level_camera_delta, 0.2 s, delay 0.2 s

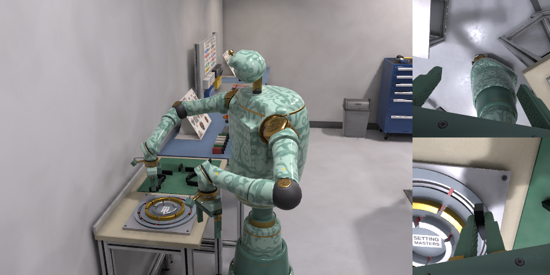R -281 877 1668, 0 100 0, -13 0 99, 12. L -14 781 1178, 0 100 0, -52 0 86, 110. Base. Camera 1804, -1 35 94, 100 3 0

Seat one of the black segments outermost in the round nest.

R481500442500558501488 L500500500
